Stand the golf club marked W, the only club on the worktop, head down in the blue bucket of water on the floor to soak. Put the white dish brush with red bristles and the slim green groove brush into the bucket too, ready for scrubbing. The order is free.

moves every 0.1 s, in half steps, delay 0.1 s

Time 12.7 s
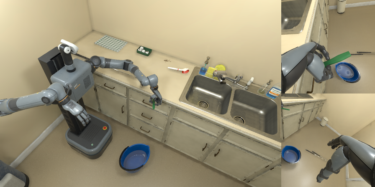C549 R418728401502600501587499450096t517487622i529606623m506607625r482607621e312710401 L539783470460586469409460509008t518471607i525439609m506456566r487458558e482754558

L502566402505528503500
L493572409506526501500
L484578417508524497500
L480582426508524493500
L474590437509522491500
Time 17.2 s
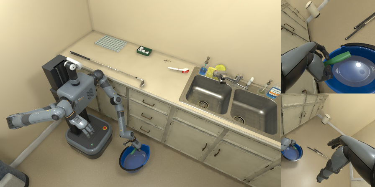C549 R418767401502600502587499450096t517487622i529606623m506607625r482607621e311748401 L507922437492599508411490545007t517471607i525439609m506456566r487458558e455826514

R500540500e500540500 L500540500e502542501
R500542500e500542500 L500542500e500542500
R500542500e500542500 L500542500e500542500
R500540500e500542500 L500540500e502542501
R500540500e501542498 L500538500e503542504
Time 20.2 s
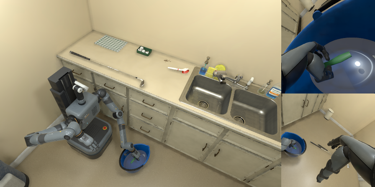C549 R418826401502600502587499450096t517487622i529606623m506607625r482607621e312809400 L507981437492599508411490545008t518472609i525441608m506456566r487458558e456887516

Lt501498499i500502499
Lt501500500i500500499
Lt501501500i500499499
Lt500502500i500498499
Lt500504500i501495500m500500501r500500501
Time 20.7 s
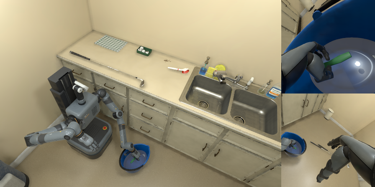C549 R418826401502600502587499450096t517487622i529606623m506607625r482607621e312808400 L507981437492599508411490545008t518472608i525440608m506456566r487458558e456887516

Lt499508501i501489501m500500505r500501504
Lt499508500i501488501m500500506r500502506
Lt500505499m500500506r500502506
Lt500502499m500500505r500501504
hold
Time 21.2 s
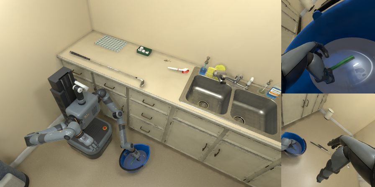C549 R418826401502600502587499450096t517487622i529606623m506607625r482607621e312808400 L507981437492599508411490545023t517481608i526427609m506456571r487460564e456887516

Lr500500501
Lr500500501
hold
hold
hold
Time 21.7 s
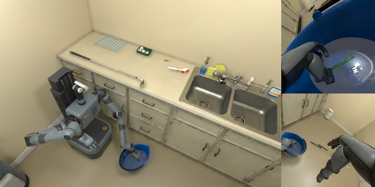C549 R418826401502600502587499450096t517487622i529606623m506607625r482607621e312808400 L507981437492599508411490545024t517482608i526426609m506456575r487460566e456887516

hold
hold
hold
hold
hold
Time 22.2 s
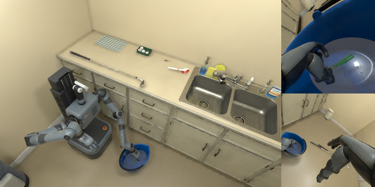C549 R418826401502600502587499450096t517487622i529606623m506607625r482607621e312808401 L507981437492599508411490545024t517482608i526426609m506456575r487460566e456887516

hold
hold
hold
hold
hold
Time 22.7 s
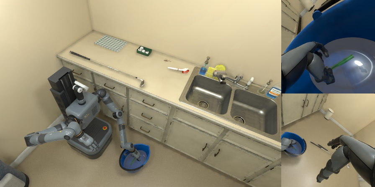C549 R418826401502600502587499450096t517487622i529606623m506607625r482607621e312808401 L507981437492599508411490545024t517482608i526426609m506456575r487460566e456887516

R500494500 L500494500
R500486500e500488500 L500488500e500488500
R499480502e499478502 L500480500e497478496
R499474502e499470502 L500472500e497470496
R500468500e500466500 L500468500e498466499
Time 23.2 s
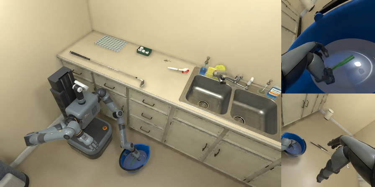C549 R418823401502600502587499450096t517487622i529606623m506607625r482607621e312806400 L507978437492599508411490545024t517482608i526426609m506456575r487460566e456884516

R500462500e500462500 L500462500e500462500
R500454500e501458498 L500454500e504460505
R500448500e505458496 L500448500e508458511
R500452500e505460496 L502452501e507458508
R500458500e501460498 L500458500e501460503
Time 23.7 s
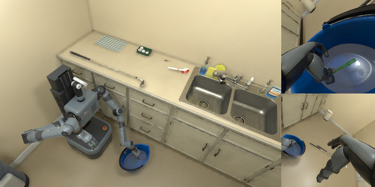C549 R417812400502600502587499450096t517487622i529606623m506607625r482607621e312796400 L507967437492599507411490545024t517482608i526426609m506456575r487460566e457874517

R500462500e500460500 L500460500e498460499
R499462502e499460502 L500460500e498460499
R499460502e500458500 L500460500e500460500
R500460500e500460500 L500462500e498460499
R500460500e501460498 L500460500e500460500
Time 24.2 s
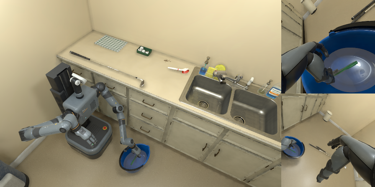C549 R417801401502600502587499450096t517487622i529606623m506607625r482607621e312785400 L507955437492599508411490545024t517482608i526426609m506456575r487460566e457863517

R500460500e500460500 L500460500e500460500
R500462500e499458502 L499462502e500460500
R500458500e500458500 L500458500e500460500
R500458500e500458500 L500458500e500458500
R502460501e500458500 L500460500e498458499
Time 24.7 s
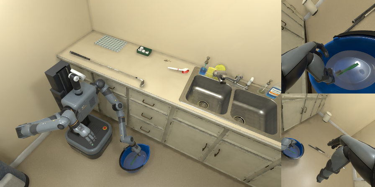C549 R417790400502600502587499450096t517487622i529606623m506607625r482607621e313774400 L507945437492599508411490545024t517482608i526426609m506456575r487460566e457852517

R500462500e500458500 L500462500e498460499
R500460500e500460500 L500460500e500460500
R499456502e501460498 L500456500e501460503
R499458502e500460500 L500456500e502458501
R500460500e499458502 L500460500e500458500
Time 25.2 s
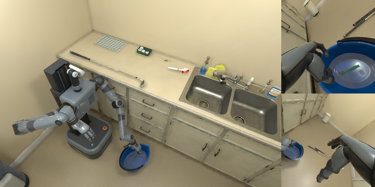C549 R418779401502600502587499450096t517487622i529606623m506607625r482607621e313763400 L507933437492599508411490545024t517482608i526426609m506456575r487460566e457841518

R500462500e499460502 L500462500e498460499
R500462500e500460500 L500462500e498460499
R500458500e501460498 L500458500e500460500
R500458500e500458500 L500458500e500458500
R500458500e500458500 L499460502e500458500
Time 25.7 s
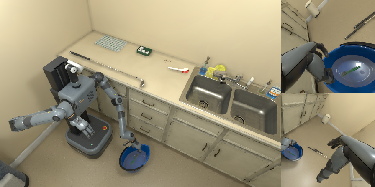C549 R418768401502600502587499450096t517487622i529606623m506607625r482607621e313752400 L507922437492599507411490545024t517482608i526426609m506456575r487460566e457830517

R500458500e500458500 L500458500e500458500
R500458500e500458500 L500458500e500458500
R500460500e500458500 L500458500e500458500
R500458500e500458500 L500456500e500458500
R499458502e500458500 L500458500e498458499
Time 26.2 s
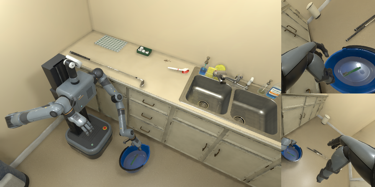C549 R418757400502600502587499450096t517487622i529606623m506607625r482607621e313741400 L507911437492599508411490545024t517482608i526426609m506456575r487460566e457819517

R499458502e500458500 L500458500e500458500
R500460500e500458500 L500460500e500458500
R500460500e500458500 L502460501e498460499
R500458500e500458500 L500458500e500458500
R500458500e500458500 L500458500e500458500
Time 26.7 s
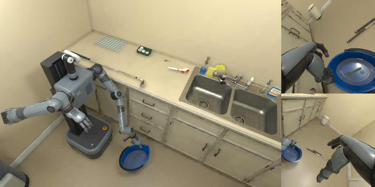C549 R418745401502600502587499450096t517487622i529606623m506607625r482607621e312729400 L507900437492599507411490545024t517482608i526426609m506456575r487460566e457807517

R500464500e499458502 L500464500e497460496
R500472500e495460504 L500472500e491462491
R500478500e496470503 L500478500e493470492
R500484500e499482502 L500486500e497482496
L498492499e502494501
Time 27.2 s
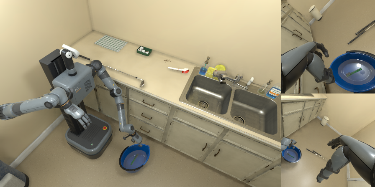C549 R418737401502600502587499450096t517487622i529606623m506607625r482607621e312719400 L507891437492599508411490545024t517482608i526426609m506456575r487460566e456797516

R500496500 L500496500
hold
hold
hold
L509470491501496503500
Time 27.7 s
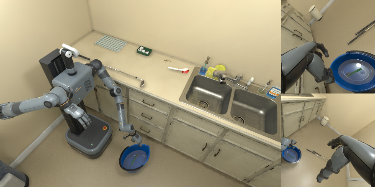C549 R418736401502600502587499450096t517487622i529606623m506607625r482607621e312718401 L507890437492599508411490545024t517482608i526426609m506456575r487460566e456796516

L518440482503490508500
L530416477505488512500
L539404477508490515500
L541398481508490515500
L540396489508488515500
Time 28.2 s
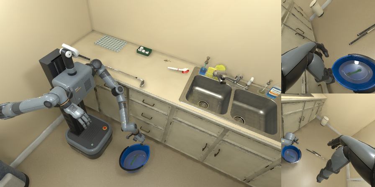C549 R418736401502600502587499450096t517487622i529606623m506607625r482607621e312718401 L512874433484598510409481538024t517482608i526426609m506456575r487460566e462790513

L540396496508488515500e530442477
L543396500506488514500
L546400506507486513500
L546402515505484512500
L544402523503484511500
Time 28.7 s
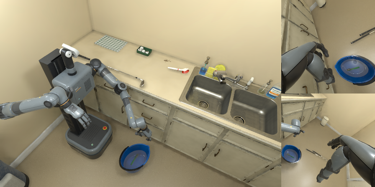C549 R418736401502600502587499450096t517487622i529606623m506607625r482607621e312718401 L523846432470594513409467525024t517482608i526426609m506456575r487460566e468775507

L547402531503484511500
L547402540502484510500
L546406546502484510500
L547408553500482509500
L546410555498482508500e526454525
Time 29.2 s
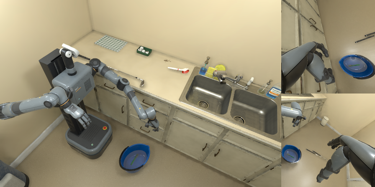C549 R418736401502600502587499450096t517487622i529606623m506607625r482607621e312718401 L535820440459591509410458511024t517482608i526426609m506456575r487460566e475763509

L548412559499482506500e521450524
L550416564498480504500
L547420570498480504500
L545426573496480503500
L545432578495480502500
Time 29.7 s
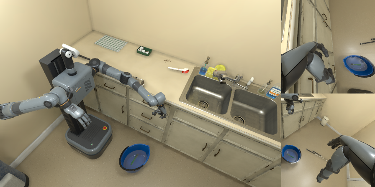C549 R418736400502600502587499450096t517487622i529606623m506607625r482607621e312718401 L548797456454589499411454496024t517482608i526426609m506456575r487460566e481751516

L545436578496478500500
L544438577496478500500
L539440577495478497500
L539442581496478495500
L539446586496478495500
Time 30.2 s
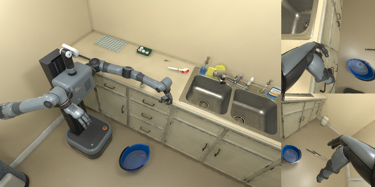C549 R418736400502600502587499450096t517487622i529606623m506607625r482607621e312718401 L560779477456588485414454480024t517482608i526426609m506456575r487460566e484744526

L540448593494478495500
L538454596495476493500
L536458600494476490500e507484560
L536458600495476488500e503484560
L539462603495476488500
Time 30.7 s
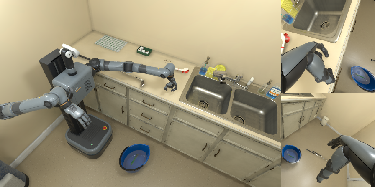C549 R418736400502600502587499450096t517487622i529606623m506607625r482607621e312718401 L571766501466590472417457464024t517482608i526426609m506456575r487460566e486739539

L539470603496476487500
L533476601497474485500
L532478595497474485500
L532480595498474483500
L533484596498472481500
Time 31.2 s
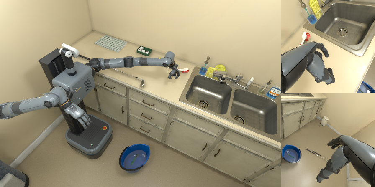C549 R418736401502600502587499450096t517487622i529606623m506607625r482607621e312718401 L581758528485591462423466447024t517482608i526426609m506456575r487460566e485737552

L533486601498472481500
L532490602498472481500
L534498603500470478500e490506540
L535504602501470476500e492508537
L531508602503468477500e491510534
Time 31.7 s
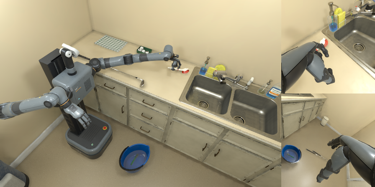C549 R418736401502600502587499450096t517487622i529606623m506607625r482607621e312718401 L591755555512591461434478428024t517482608i526426609m506456575r487460566e483737562

L528512598503468477500
L525520592504470475500
L525526587504470475500
L523536577506472476500
L520546565505474478500
